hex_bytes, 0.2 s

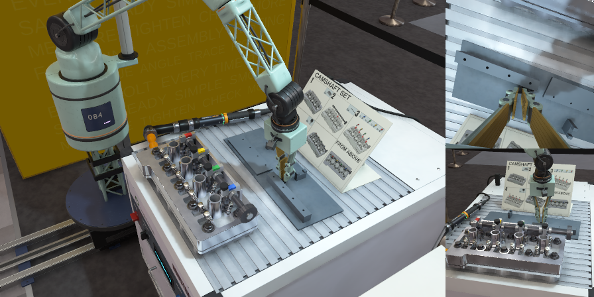R 226 942 1022, 12 99 10, -63 0 78, 10. Camera 995, 0 63 78, 100 0 0

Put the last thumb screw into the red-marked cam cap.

7C480C7148167FC78AFFA
